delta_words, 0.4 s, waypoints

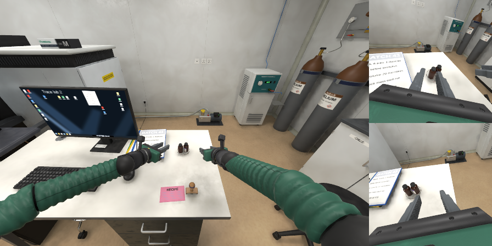R 125 517 490, -17 59 79, 98 0 20, 53. L -113 497 497, 43 42 80, 88 0 -47, 32. Base. Head 0 34. Camera 1026, 0 57 82, 100 0 0

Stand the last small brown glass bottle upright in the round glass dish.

R right 0 L left 6 up 7 near 6 tipaway 0 B500500500
